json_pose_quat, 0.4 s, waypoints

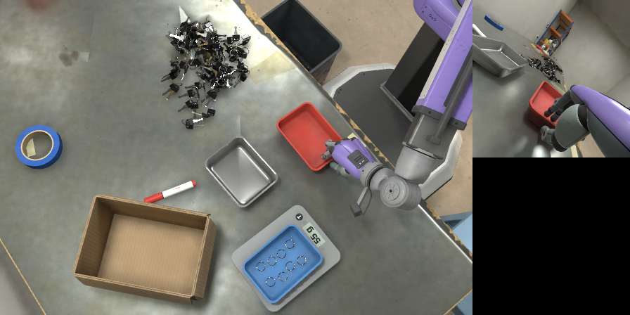R 481 50 32, 0 -33 -94, -1 -94 33, 16, tips 15 31 122, 24 62 123, 6 63 123, -9 31 78, -18 32 70. Camera 913 213 1196, -20 -25 -95, -80 60 1
{"arm": {"position": [0.481, 0.050, 0.032], "rotation": [0.166, 0.986, -0.006, -0.001], "gripper": 0.016, "thumb": [0.015, 0.031, 0.122], "index": [0.024, 0.062, 0.123], "middle": [0.006, 0.063, 0.123], "ring": [-0.009, 0.031, 0.078], "little": [-0.018, 0.032, 0.070]}}

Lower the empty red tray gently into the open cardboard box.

{"arm": {"gripper": 0.007, "thumb": [0.016, 0.039, 0.120], "index": [0.023, 0.058, 0.122], "middle": [0.006, 0.059, 0.121], "ring": [-0.008, 0.030, 0.075], "little": [-0.017, 0.032, 0.069]}}
